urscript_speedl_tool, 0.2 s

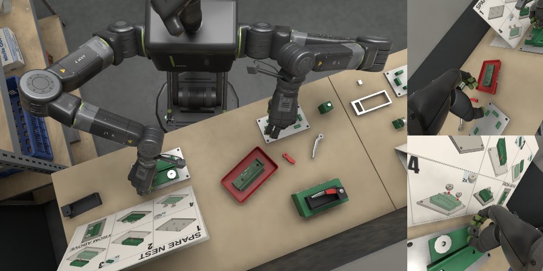R -180 959 67, 0 100 0, -44 1 -90, 25, tips 15 28 124, 24 68 126, 6 69 125, -10 40 66, -21 39 59. L 205 817 241, 0 100 0, 9 0 100, 52, tips 15 -13 124, 23 -80 125, 6 -81 125, -10 -41 66, -21 -39 59. Base. Camera 1009, 0 97 23, 100 0 0

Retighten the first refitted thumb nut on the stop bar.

speedl(in_tool([0.000, 0.000, 0.000, 0.00, 0.00, 0.00]), a=5) # right
rq_move(238) # right
set_thumb([0.010, 0.104, -0.036]) # right
set_index([-0.007, -0.062, -0.017]) # right
set_middle([-0.002, -0.056, -0.020]) # right
set_ring([0.000, -0.003, -0.012]) # right
set_little([0.000, -0.001, -0.009]) # right
speedl(in_tool([0.000, 0.000, 0.000, 0.00, 0.00, 0.00]), a=5) # left
rq_move(118) # left
set_thumb([0.000, 0.000, 0.000]) # left
set_index([0.000, 0.000, 0.000]) # left
set_middle([0.000, 0.000, 0.000]) # left
set_ring([0.000, 0.000, 0.000]) # left
set_little([0.000, 0.000, 0.000]) # left
set_base([0.000, 0.000, 0.00])
